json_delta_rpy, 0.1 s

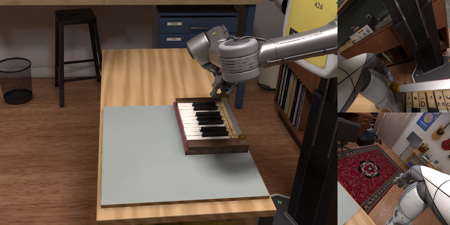R 595 -318 592, 0 0 -100, 100 0 0, 104, tips 9 -10 133, 25 112 135, 7 113 135, -11 113 131. L 311 -167 56, 0 0 -100, 98 19 0, 15, tips 16 -28 122, 18 -71 123, 7 -47 80, -11 -43 71. Camera 1038 1061 810, -33 -79 -51, -93 37 3

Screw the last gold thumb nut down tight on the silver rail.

{"left": {"position": {"x": 0.8, "y": -0.3, "z": -0.8}, "grip": 0.09, "thumb": {"thumb_x": 0.2, "thumb_y": -6.2, "thumb_z": -1.4}, "index": {"index_x": 1.3, "index_y": 6.6, "index_z": -1.7}, "middle": {"middle_x": 0.0, "middle_y": -1.0, "middle_z": -1.4}, "ring": {"ring_x": 0.0, "ring_y": -0.2, "ring_z": -2.4}}}
